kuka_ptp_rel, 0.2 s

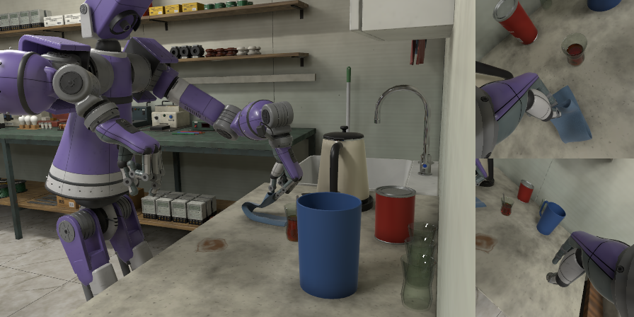R joints 86 95 -80 121 77 -49 19, 390 -371 205, 0 0 -100, 98 20 0, 11, tips 15 28 124, 15 65 125, 7 43 74, -10 40 66. L joints 62 20 -51 80 45 -97 42, 483 87 75, -50 0 -87, -87 0 50, 0, tips 15 -39 125, 17 -52 126, 6 -45 63, -10 -43 55. Torso joints 527. Camera 888 -1010 415, -42 89 -20, 91 42 -4

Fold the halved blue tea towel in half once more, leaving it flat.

L: PTP_REL {A1 0.13, A2 -0.27, A3 -0.05, A4 -0.58, A5 -0.10, A6 0.22, A7 -0.20}
